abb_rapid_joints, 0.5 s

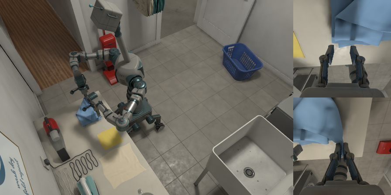R joints 105 26 -84 109 -84 96 -96, 451 -45 870, -1 0 -100, -1 -100 0, 4. L joints 98 41 -83 121 90 -95 75, 428 131 827, 0 0 -100, -9 -100 0, 42. Torso joints 205. Base. Camera 595 1156 2310, -32 -51 -80, -85 53 0
T_ROB_R: MoveAbsJ [105.0,25.8,-84.2,108.7,-83.9,96.1,-96.1], vmax, fine, tool0;
T_ROB_R: g_MoveTo 3.7;
T_ROB_L: MoveAbsJ [97.6,41.3,-82.8,121.3,90.1,-95.3,74.7], vmax, fine, tool0;
T_ROB_L: g_MoveTo 41.6;
Set_torso [204.7];
Set_base [0.0,0.0,0.0];

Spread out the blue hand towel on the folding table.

T_ROB_R: MoveAbsJ [105.0,25.8,-84.2,108.7,-83.9,96.1,-96.3], vmax, fine, tool0;
T_ROB_R: g_MoveTo 0.0;
T_ROB_L: MoveAbsJ [95.3,42.0,-84.2,124.0,87.3,-93.9,77.2], vmax, fine, tool0;
T_ROB_L: g_MoveTo 31.9;
Set_base [0.1,-0.3,0.0];
